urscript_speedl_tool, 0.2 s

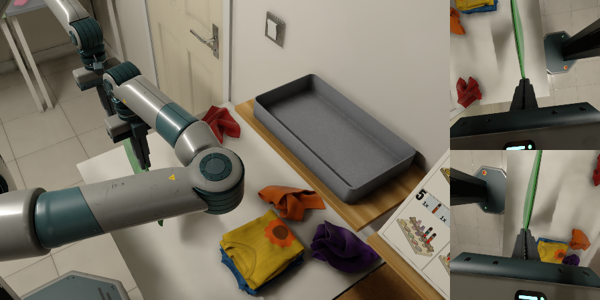R -215 794 704, 5 100 -7, 84 0 54, 3. L -342 804 905, 9 99 -14, -84 0 -54, 2. Base. Camera 1115, 0 73 69, 100 0 0

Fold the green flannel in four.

speedl(in_tool([0.000, 0.001, -0.002, 0.03, -0.13, 0.00]), a=5) # right
rq_move(255) # right
speedl(in_tool([-0.001, -0.001, -0.002, 0.04, -0.17, 0.01]), a=5) # left
rq_move(254) # left
set_base([0.000, 0.000, 0.00])
